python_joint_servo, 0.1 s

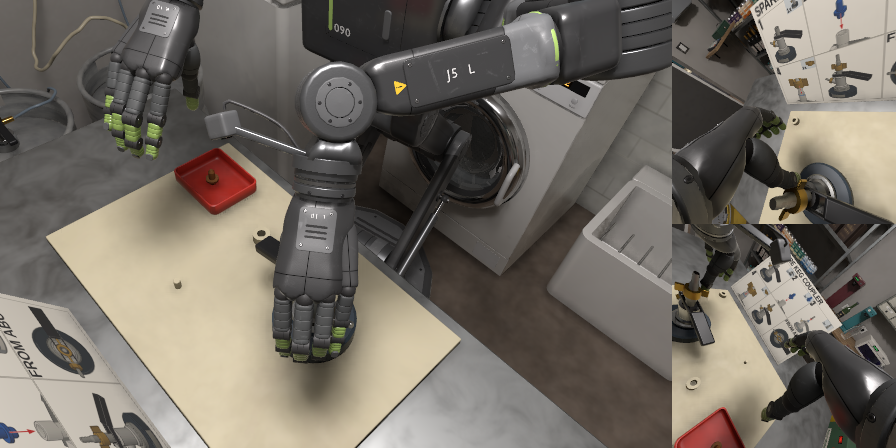R joints 116 25 -85 100 -108 77 -122, 524 -5 1109, 15 0 -99, 93 34 14, 96, tips 15 -12 123, 21 106 124, 4 106 126, -13 107 122, -28 104 102. L joints -48 146 53 87 84 -69 80, 605 251 1042, 0 0 -100, -87 -49 0, 73, tips 11 -4 125, 21 -91 126, 4 -92 126, -12 -92 122, -28 -94 108. Torso joints 245. Base. Camera 844 421 1528, -57 -32 -76, -57 82 8
right.servo_j([2.017, 0.432, -1.488, 1.744, -1.891, 1.348, -2.127])
right.gripper.move(0.096)
right.move_thumb(0.015, -0.012, 0.123)
right.move_index(0.021, 0.106, 0.124)
right.move_middle(0.004, 0.106, 0.126)
right.move_ring(-0.013, 0.107, 0.122)
right.move_little(-0.028, 0.104, 0.102)
left.servo_j([-0.837, 2.551, 0.929, 1.520, 1.471, -1.212, 1.393])
left.gripper.move(0.073)
left.move_thumb(0.011, -0.004, 0.125)
left.move_index(0.021, -0.091, 0.126)
left.move_middle(0.004, -0.092, 0.126)
left.move_ring(-0.012, -0.092, 0.122)
left.move_little(-0.028, -0.094, 0.108)
torso.move(0.245)
base.move(0.000, 0.000, 0.000)

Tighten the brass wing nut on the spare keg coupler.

right.servo_j([2.018, 0.433, -1.487, 1.746, -1.891, 1.349, -2.126])
right.move_thumb(0.015, -0.012, 0.124)
right.move_index(0.021, 0.106, 0.125)
right.move_middle(0.004, 0.106, 0.125)
right.move_little(-0.028, 0.105, 0.102)
left.servo_j([-0.841, 2.556, 0.973, 1.582, 1.446, -1.293, 1.502])
left.move_thumb(0.016, -0.004, 0.125)
left.move_index(0.021, -0.092, 0.125)
left.move_ring(-0.012, -0.092, 0.121)
left.move_little(-0.028, -0.094, 0.107)
